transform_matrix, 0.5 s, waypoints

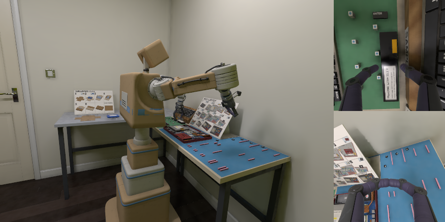R 489 -320 213, 62 16 -77, -15 -93 -32, 0, tips 0 -6 129, 0 4 129. L 491 358 45, 0 18 -98, 100 -1 0, 50, tips 0 34 146, 0 -33 147. Base. Camera -288 -981 400, 43 88 -19, 90 -43 4
right matrix: 0.767 -0.153 0.623 0.489 -0.317 -0.935 0.161 -0.320 0.557 -0.321 -0.766 0.213; gripper: 0.000; thumb: 0.000 -0.006 0.129; index: 0.000 0.004 0.129
left matrix: 0.009 1.000 0.001 0.491 0.984 -0.009 0.176 0.358 0.176 -0.001 -0.984 0.045; gripper: 0.050; thumb: 0.000 0.034 0.146; index: 0.000 -0.033 0.147
base: 0.000 0.000 0.000

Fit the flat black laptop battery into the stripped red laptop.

right matrix: 0.767 -0.153 0.623 0.488 -0.317 -0.935 0.161 -0.320 0.557 -0.321 -0.766 0.213; thumb: 0.000 0.010 0.117; index: 0.000 -0.020 0.109
left matrix: 0.010 1.000 0.004 0.490 0.984 -0.010 0.176 0.360 0.176 0.002 -0.984 0.020
